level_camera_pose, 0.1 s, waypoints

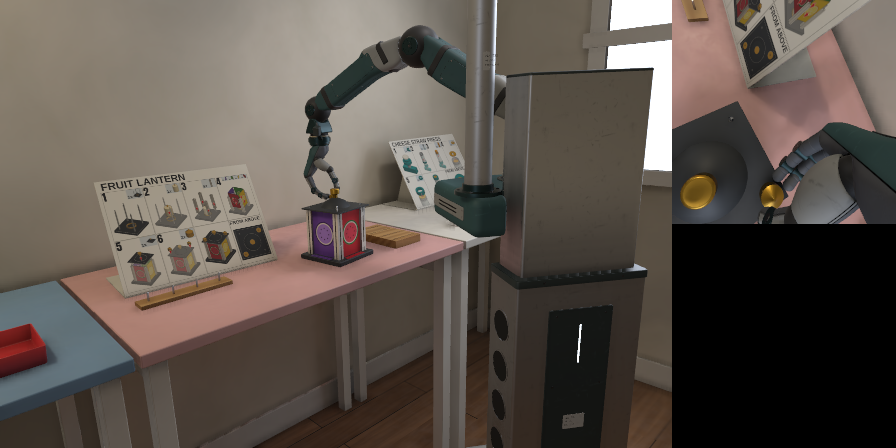R -28 257 1459, 56 80 -22, -74 60 30, 29, tips 15 25 124, 21 69 126, 4 69 125. Base. Camera 437, -1 24 97, 100 4 0
R493564615556580478426560530029t500500500i500500500m500500500 B500500500

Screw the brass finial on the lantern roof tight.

R493564614558580518424560477029
